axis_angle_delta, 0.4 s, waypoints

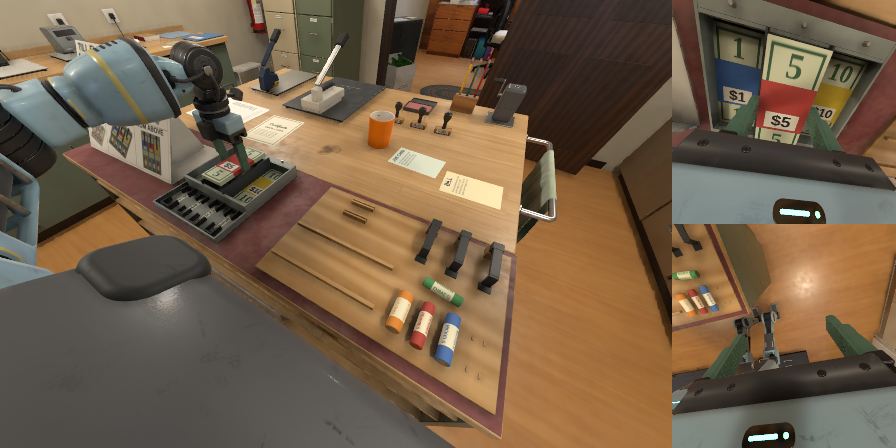R 322 -288 257, 0 0 -100, 0 -100 0, 110. L 486 534 69, 0 0 -100, 1 -100 0, 65. Base. Head 32 49. Camera 190 41 400, 56 35 -75, 52 -85 0

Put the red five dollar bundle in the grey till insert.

right position: 0.0 0.0 0.0
left position: 0.0 0.0 -0.6; rotation: -0.01 -0.02 -1.00 0.5; gripper: 4.5
head: -0.1 0.0
